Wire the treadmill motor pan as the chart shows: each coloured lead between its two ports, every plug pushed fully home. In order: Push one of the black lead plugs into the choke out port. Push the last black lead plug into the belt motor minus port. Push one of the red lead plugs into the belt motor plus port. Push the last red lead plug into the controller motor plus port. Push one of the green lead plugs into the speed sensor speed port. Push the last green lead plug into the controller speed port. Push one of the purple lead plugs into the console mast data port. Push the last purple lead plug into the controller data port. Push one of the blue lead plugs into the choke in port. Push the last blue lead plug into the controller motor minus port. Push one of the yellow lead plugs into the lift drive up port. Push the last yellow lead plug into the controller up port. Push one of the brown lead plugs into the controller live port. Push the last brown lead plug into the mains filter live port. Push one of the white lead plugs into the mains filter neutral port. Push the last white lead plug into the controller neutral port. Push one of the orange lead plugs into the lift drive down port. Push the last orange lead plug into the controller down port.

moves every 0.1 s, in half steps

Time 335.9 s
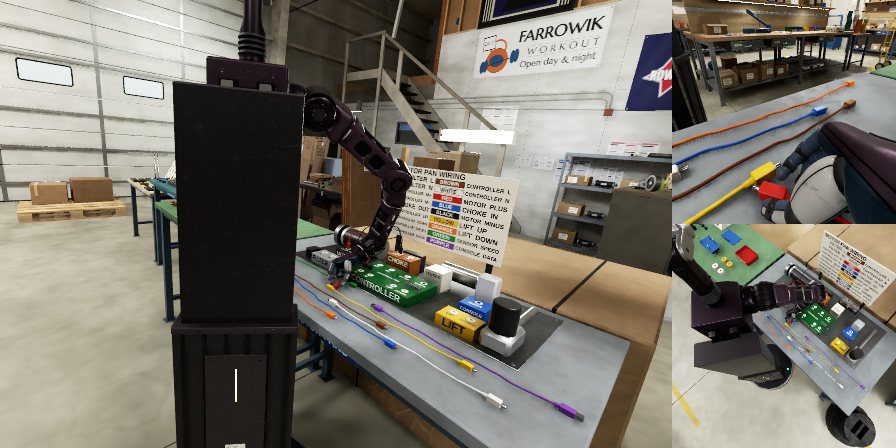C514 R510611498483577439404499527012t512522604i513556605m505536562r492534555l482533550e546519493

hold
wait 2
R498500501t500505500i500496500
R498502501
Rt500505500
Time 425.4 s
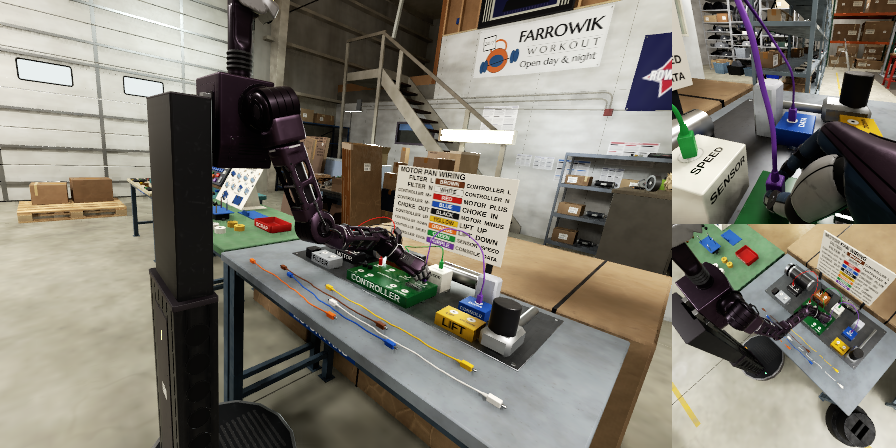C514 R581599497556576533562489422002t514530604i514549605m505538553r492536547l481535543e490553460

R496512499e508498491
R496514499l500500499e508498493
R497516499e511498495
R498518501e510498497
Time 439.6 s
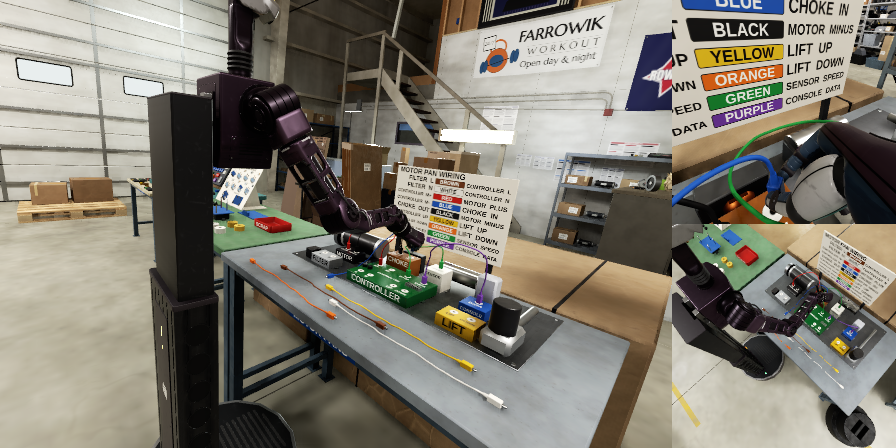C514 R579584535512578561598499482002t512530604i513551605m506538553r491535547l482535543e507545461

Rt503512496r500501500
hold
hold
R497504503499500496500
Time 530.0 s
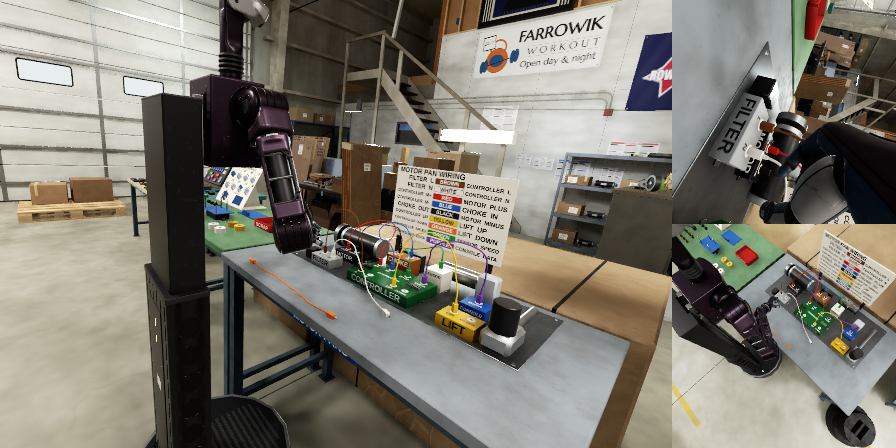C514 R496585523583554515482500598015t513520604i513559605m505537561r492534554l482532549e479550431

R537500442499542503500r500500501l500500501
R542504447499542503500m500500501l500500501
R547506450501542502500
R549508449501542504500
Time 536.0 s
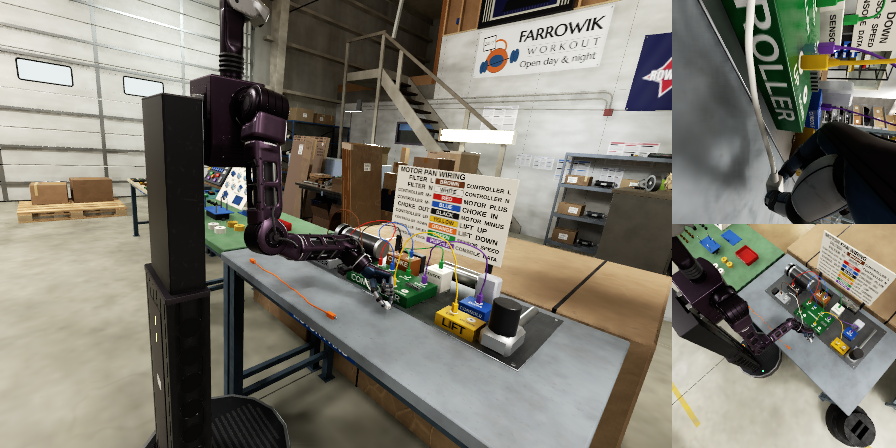C514 R545604460523572434595500533002t513530604i513550605m506538553r492535548l482534543e461557442

R494460506535504512500t501512496r499501499l500501500
R492460509537504511500e499492471
R490460516537506511500
R487460519537508511500
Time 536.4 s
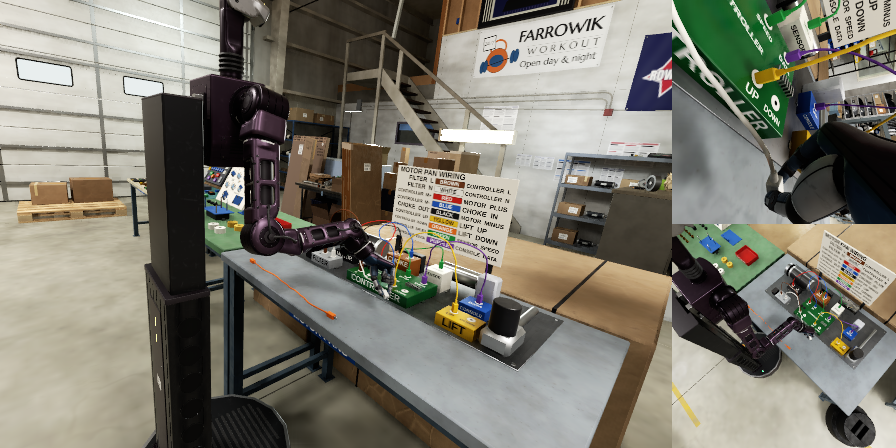C514 R543597463515588455596499529002t513530604i513550605m506538553r491536547l482535543e460556436

R484462522535508512500
R480464523537508510500
R479466526537508510500
R479468527537510510500
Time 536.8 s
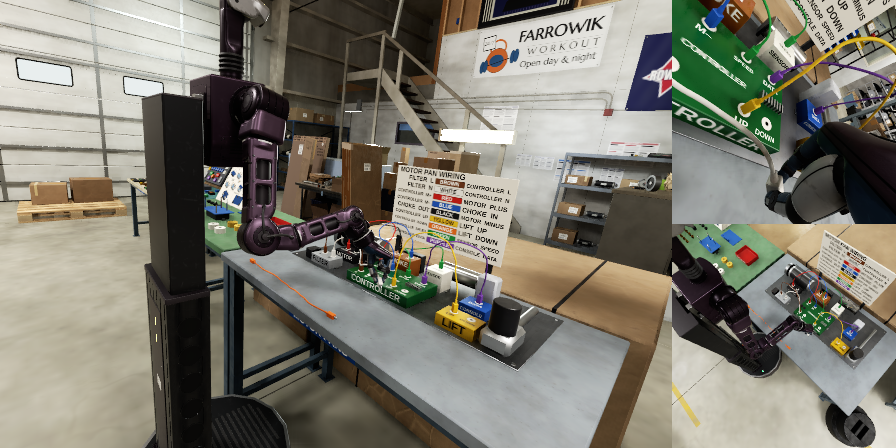C514 R539590468506597478597499524002t513530604i513550605m506538553r491536547l482535543e458556435

R479470532537512510500e494498494
R477474534536512508500e495496485
R475474535536512508500e490498488
R475474535537512505500e485498492
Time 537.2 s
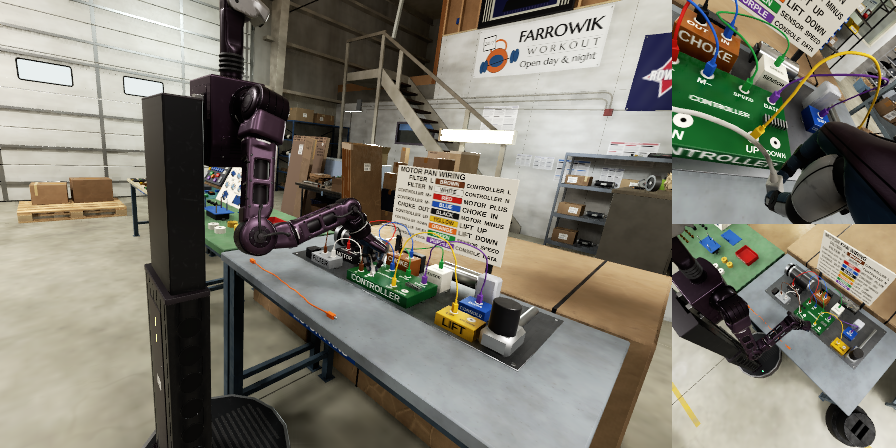C514 R534585475500600504599499515002t513530604i513550605m506538553r491536547l482535543e457555434

R476474537537512505500e486496488
R476474539537512503500e488496487
R482476541535512504500e490496488
R485478545537514503500e492498494
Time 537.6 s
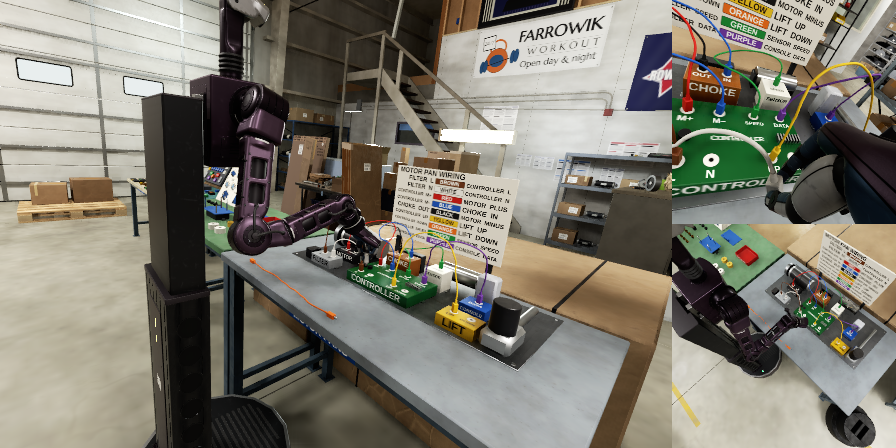C514 R530579484499596529600499506002t513530604i513550605m506538553r491536547l482535543e454555432

R492480549537514503500e496498499
R501484550536514501500e499502504
R514488550537516499500e504502507
R524494549535516497500e511504509
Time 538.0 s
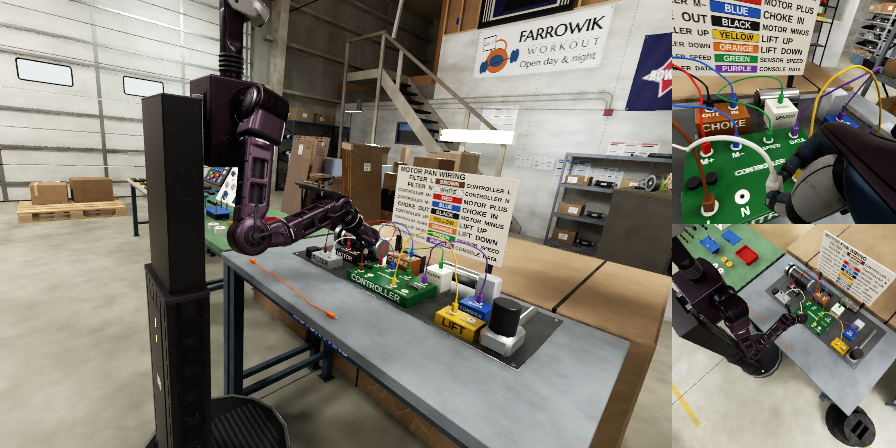C514 R531576495503585553600499495002t513530604i513550605m506538553r491536547l482535543e453555433

R534504554530514497500e523506520
R537518560523510499500e531508526
R530548549515506500500e527506521
R516576531e511504515
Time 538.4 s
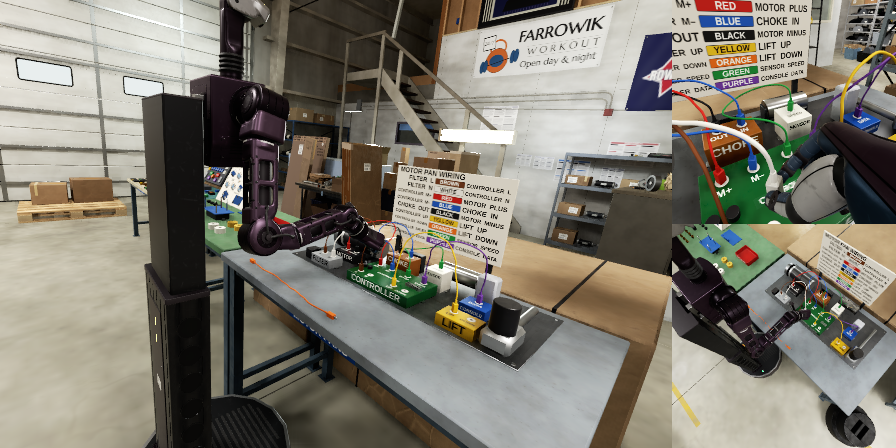C514 R538582505507577564599500489002t513530604i513550605m506538553r491536547l482535543e459556437

R504580513
R498562507
R497536503
R498514501
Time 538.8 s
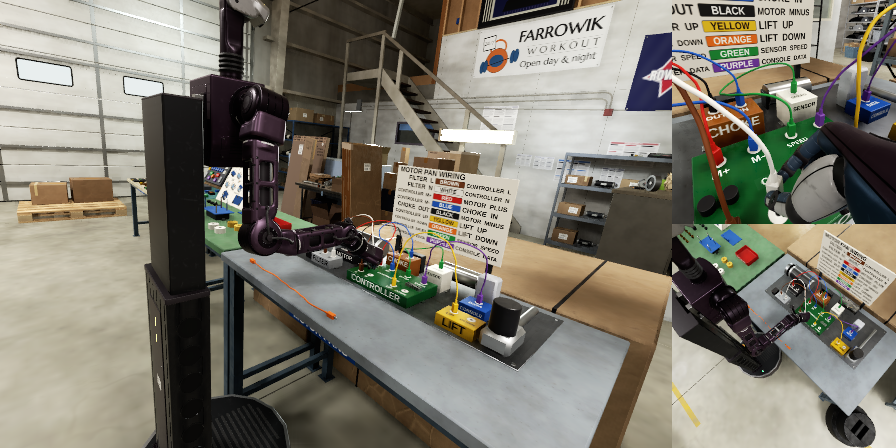C514 R538593506508576564599500489002t513530604i513550605m506538553r491536547l482535543e458557439

R500502500
hold
hold
R496504501498500494500
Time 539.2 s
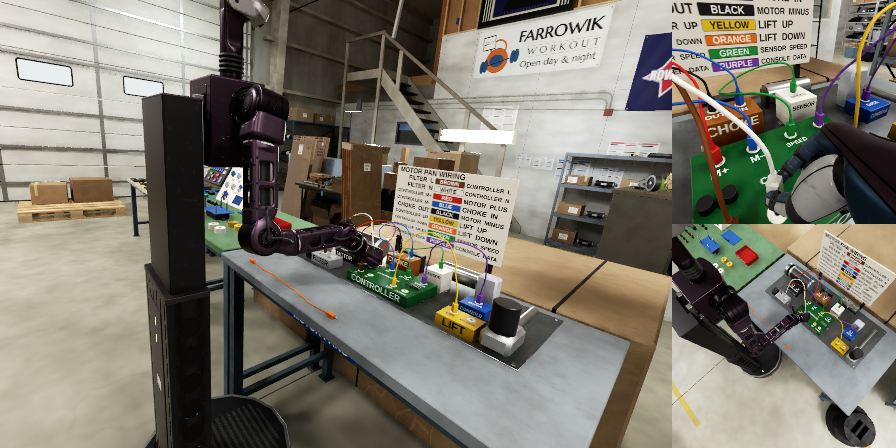C514 R539593506508577564599499488002t513530604i513550605m506538553r491536547l482535543e458557440

R496508501497500490500e494498495
R494512502499500490500t502512496e496498493
R496512501499500490500e496498493
R496512501e498500494
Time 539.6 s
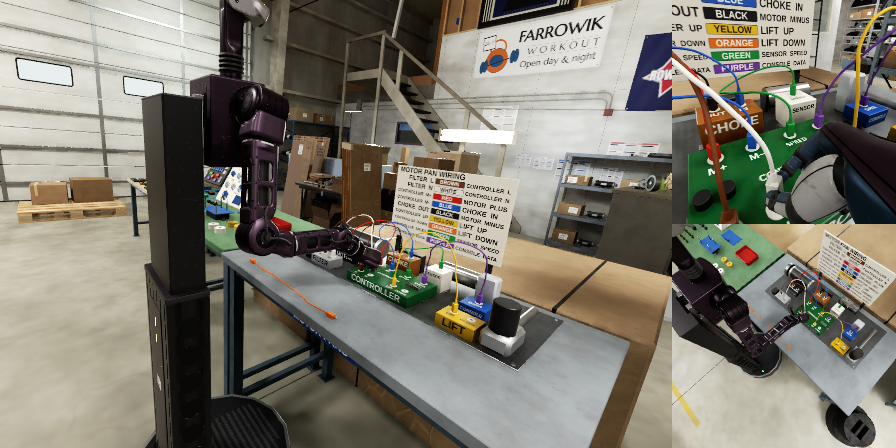C514 R538596506513577563599492489002t513530604i513550605m506538553r491536547l482535543e457557439

R498512501e502498493
R498512501e506498492
R498510501e506498494
R498510501e505498496
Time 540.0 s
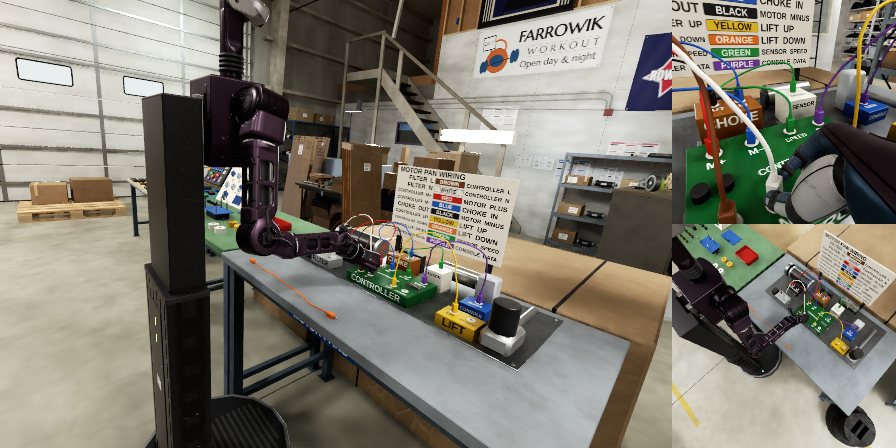C514 R538598506514577563599492489002t513530604i513550605m506538553r491536547l482535543e458556438

R500508500
R499506503
hold
R499504503
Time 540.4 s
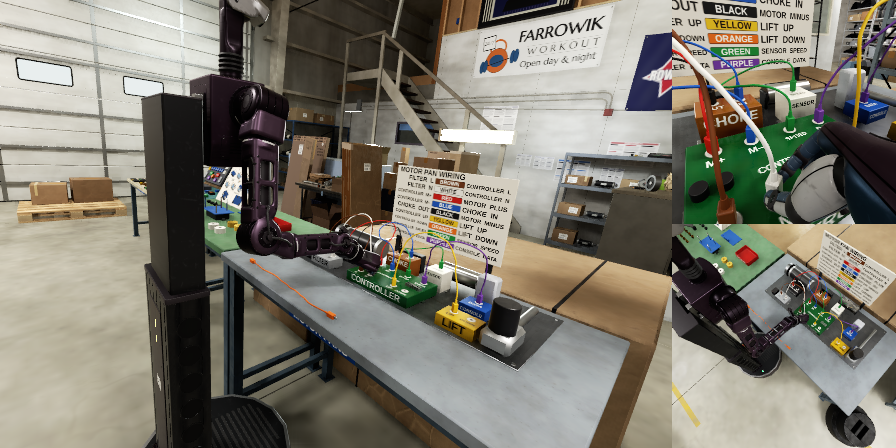C514 R538598506514576563599492488002t514530604i513550605m506538553r491536547l482535543e458556438

hold
hold
R501506502t502518493i504481492
R501510502t502521491i504479490
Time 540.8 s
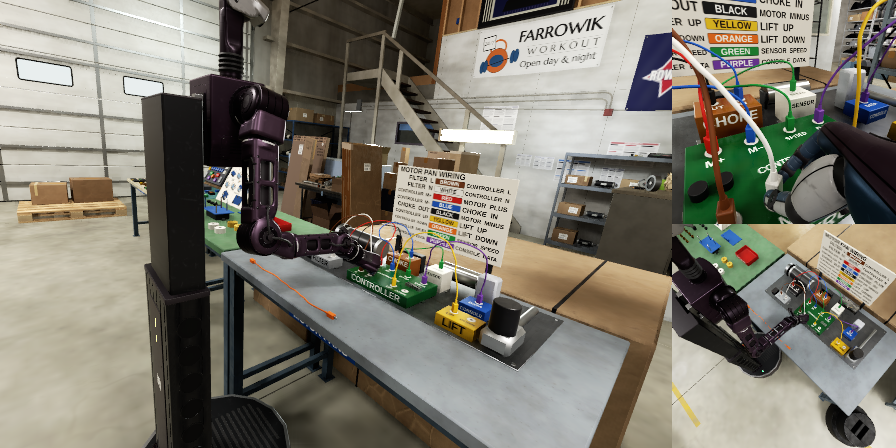C514 R538599506514576563599492488001t514530604i513550605m506538553r491536547l482535543e458556438

R501514502i504478490
R498516501
R499516503
R499518503
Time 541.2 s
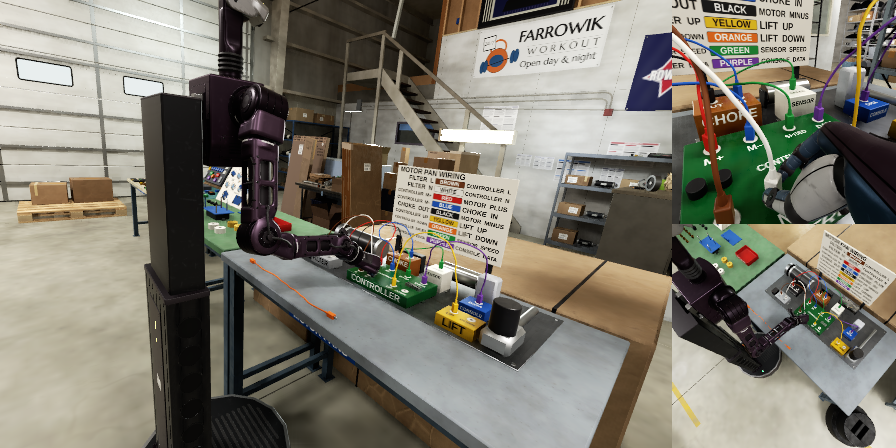C514 R538600506514576563599491488001t516530604i515550605m506538553r491536547l482535543e458556438

R497520503498500501500
R497520503
R497516505
Rt498520492
